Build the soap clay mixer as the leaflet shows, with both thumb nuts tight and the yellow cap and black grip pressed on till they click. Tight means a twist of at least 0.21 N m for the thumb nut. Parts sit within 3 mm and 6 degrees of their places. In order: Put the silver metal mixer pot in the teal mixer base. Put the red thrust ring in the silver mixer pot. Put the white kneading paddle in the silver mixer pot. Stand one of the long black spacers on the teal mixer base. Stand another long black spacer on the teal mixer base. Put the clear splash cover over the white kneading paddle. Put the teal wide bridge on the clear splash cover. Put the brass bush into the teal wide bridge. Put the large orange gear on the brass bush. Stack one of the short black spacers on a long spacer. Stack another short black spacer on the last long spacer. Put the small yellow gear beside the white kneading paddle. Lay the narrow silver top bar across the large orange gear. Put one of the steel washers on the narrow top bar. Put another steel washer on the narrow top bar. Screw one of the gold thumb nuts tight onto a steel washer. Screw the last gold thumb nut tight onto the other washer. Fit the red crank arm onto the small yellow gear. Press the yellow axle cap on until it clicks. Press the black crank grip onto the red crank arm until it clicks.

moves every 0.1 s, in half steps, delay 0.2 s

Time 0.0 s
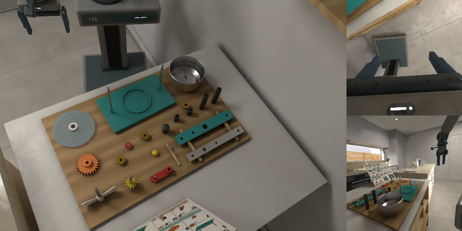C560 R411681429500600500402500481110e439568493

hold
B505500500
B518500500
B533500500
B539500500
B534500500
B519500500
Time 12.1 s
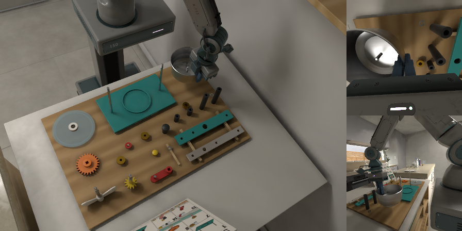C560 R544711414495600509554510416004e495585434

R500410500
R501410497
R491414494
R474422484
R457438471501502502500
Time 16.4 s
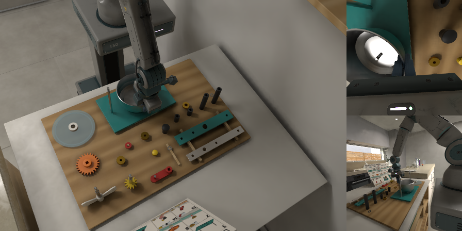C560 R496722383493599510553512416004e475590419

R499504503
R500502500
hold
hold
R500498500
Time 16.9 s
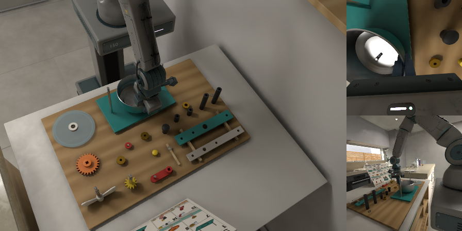C560 R496723383493599510553512416004e475591418

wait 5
R498500501500500500518
hold
hold
hold
hold
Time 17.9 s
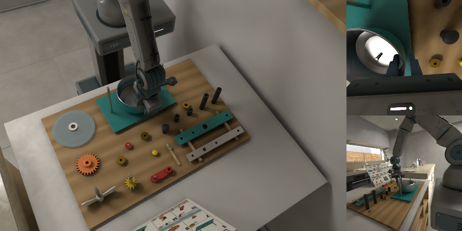C560 R496723383493599510553512416022e475591418

hold
R500492500
R502482499
R503464498
R504446495
R503430491500504500500
R503424486500508500505
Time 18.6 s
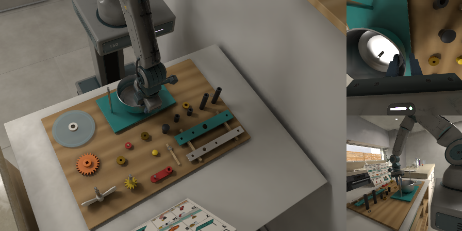C560 R496719383493599510553512416022e474589421

R498448479499520498500
R492480474499530498500
R487498473499534498500
R488502475497534499500
R489502476497534499500
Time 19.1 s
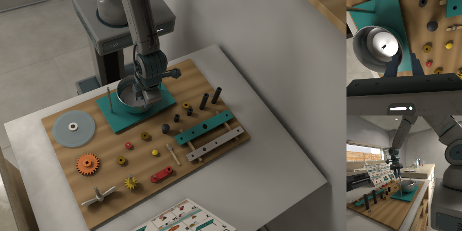C560 R496705379495599510541511409027e471583427

R489502473497534499500
R488502472497534499500
R489502473497534499505
R489502473497534499500
R489504473497534499500
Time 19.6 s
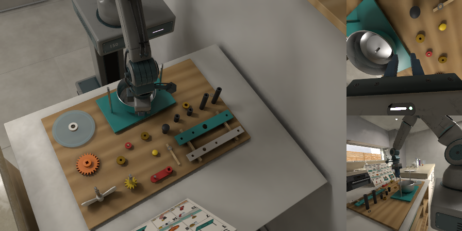C560 R493705371499600508510508401027e471585425

R488502472496534501500
R488502472496534501500
R488502475497534499500
R487502473498534501500
R488502475497534502500
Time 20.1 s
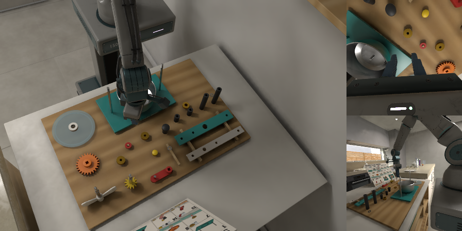C560 R490706364501600505478505403032e472587422

R489502473497534502505
R488502475497532499500
R488504475497534499500
R488506475497534502500
R489512476497534502500
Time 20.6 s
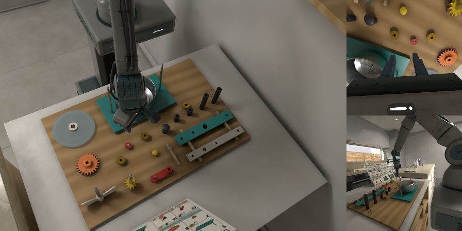C560 R486707357502600503448503414037e473589420

R490532478498534501500
R490556482498532501500
R497576488498526501503
R499586496498520501500
R500578500500514500497
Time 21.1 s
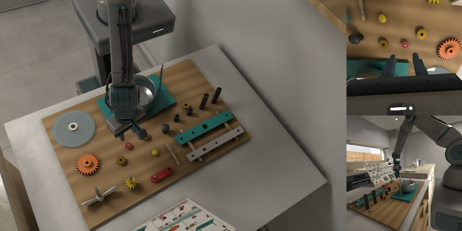C560 R483714351501600500424501435037e476595414

R499562503
R499540503500502500500
R498524501
R500510500
R500504500
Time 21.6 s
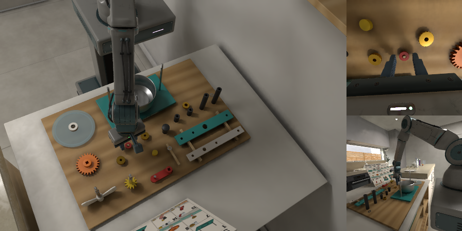C560 R483732351500600501417501444036e478605406

hold
hold
R500498500500500500464
hold
R500500500
hold
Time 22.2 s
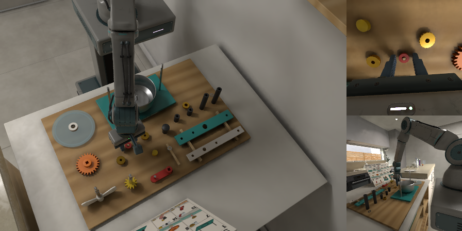C560 R483734351500600500417500444035e478606405

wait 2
R500492500
R500482500
R501466502
R501452502
R500432500
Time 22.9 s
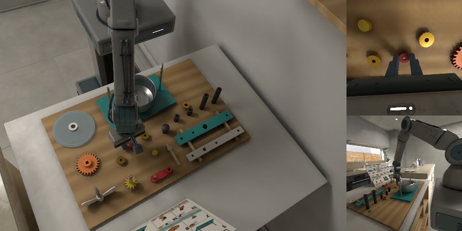C560 R483732351500600500417500444023e478605406

R498418501
R500412514
R504416534
R506440559
R507470582
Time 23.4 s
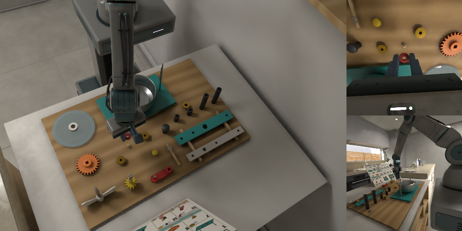C560 R483713352500600500417500444023e477594415

R508490594
R507498596
R507500596
R507500596
R508504594
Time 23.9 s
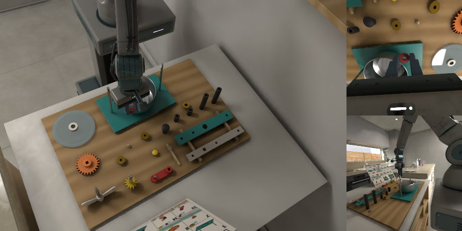C560 R485705373500600500417500444023e476581432

R508510584
R505526557
R503538529
R501536509
R499524503
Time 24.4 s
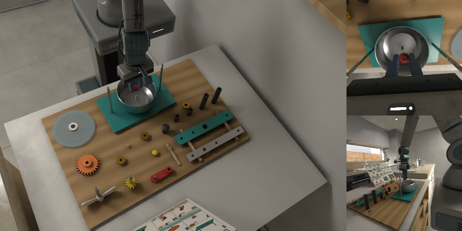C560 R487708396500600500417500444023e476575442

R498510501
hold
hold
hold
R500506500
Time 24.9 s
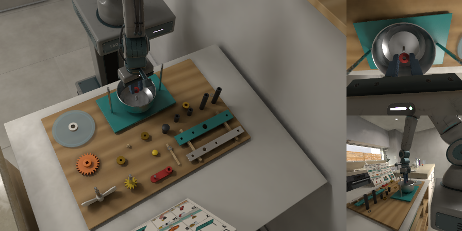C560 R486713397500600500417500444023e477577438

R500516500
R501528502
R503534501
R503528501
R500518500
R498508501
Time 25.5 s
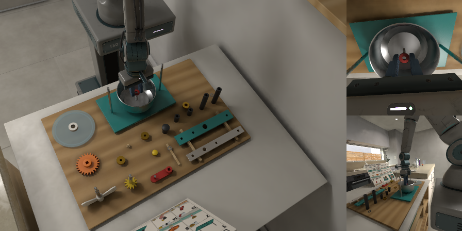C560 R487718397500600500417500444023e479580434

R498504501
hold
R500500500
hold
R500502500
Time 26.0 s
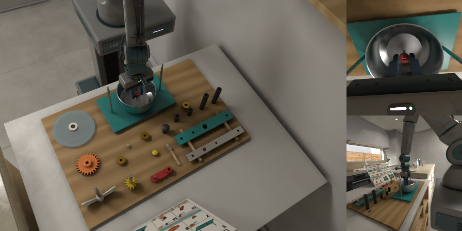C560 R487721397500600500417500444023e479582431

R500506500
R500508500
R499510498
R499510498
R500510500
R501510502
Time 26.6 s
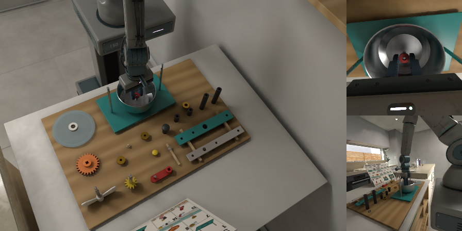C560 R487723397500600500417500444023e480583430

R501510502
R500510500
R500512500
R500512500
R500510500
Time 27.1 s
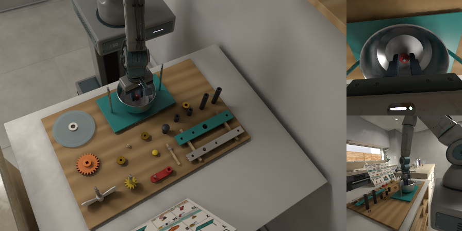C560 R487726397500600500417500444023e480585427

R500510500
R500510500
R500508500
R500508500
hold
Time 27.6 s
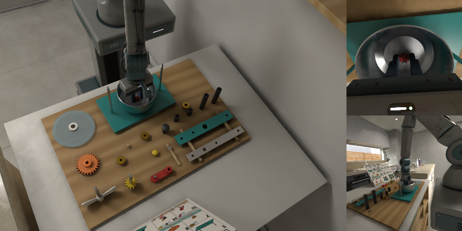C560 R487729397500600500417500444023e481587425

hold
R500500500
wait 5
R500500500500500500514
R500500500500500500510
hold
hold
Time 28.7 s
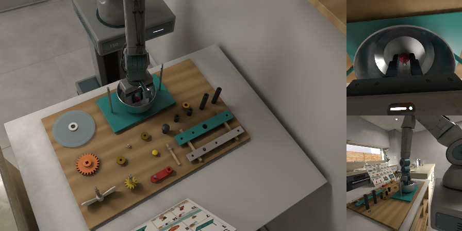C560 R487729397500600500417500444034e481587424

hold
hold
R500492500
R500482500
R501466502
R502448499
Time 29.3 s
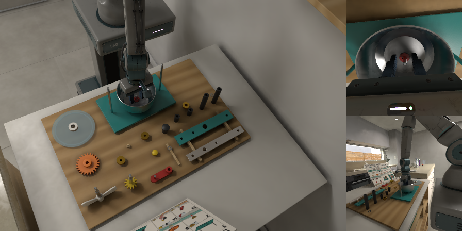C560 R487728397500600500417500444033e481587425

R500428500
R499414498
R497406492
R495406482
R489426455500500500500
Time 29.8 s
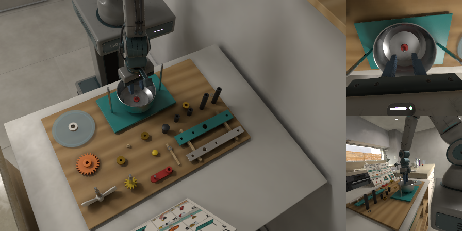C560 R487710397500600500417500444033e477577439

R482450427
R479474408
R477490402500502500500
R476498400
R476500400
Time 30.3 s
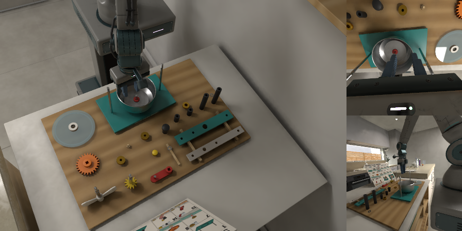C560 R483695380501600500417501444033e473574444

R476500403
R476498403
R477498402
R476498400500502500500
R477498402
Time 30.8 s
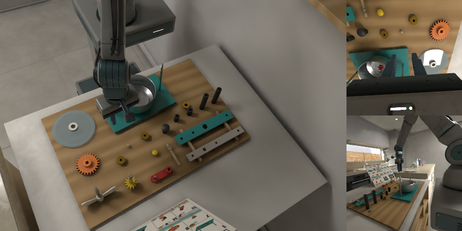C560 R476695353501600500417501445033e473584427

R477498402
R479500401
R479500401497502499500
R477498402
R477502405
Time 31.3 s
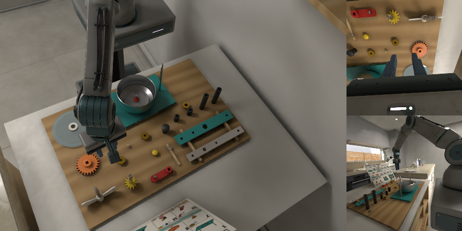C560 R470694327501600501416501445033e470599409

R481526414
R483552429498500501503
R491574458
R497584485498500501495
R502576499
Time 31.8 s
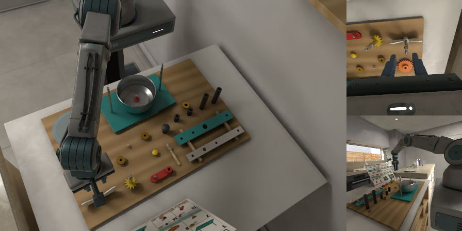C560 R465702305500600500416501446036e466626393

R500560500
R500542500
R500524500
R500510500
hold
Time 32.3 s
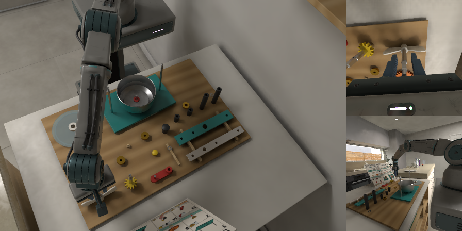C560 R465718304500600500416500446030e466636389

R500500500
hold
R500500500500500500470
R500500500
hold
hold
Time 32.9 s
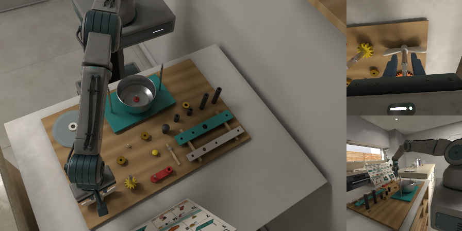C560 R465719304500600500416500446019e466637389

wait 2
R500492500
R500480500
R500462500
R501446502
R502426503
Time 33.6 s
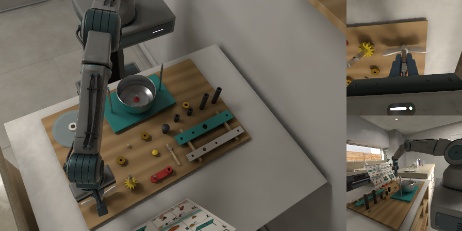C560 R465716304500600500416500446011e466636389

R505416514
R516422538
R525438563
R535460580
R539480590502498499500
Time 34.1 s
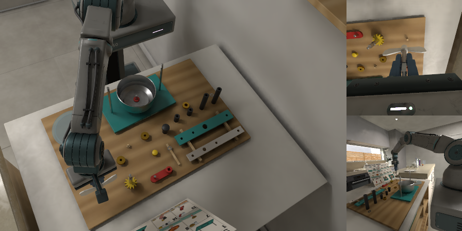C560 R467697309500600499416500446011e467622394

R541490593
R542490595
R542492595
R539492594502498499500
R537492594
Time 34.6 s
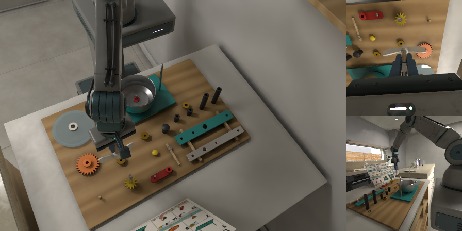C560 R478693334501600499416500445011e473597411

R533492596500498500500
R527494597
R521496599
R509496600
R502498600
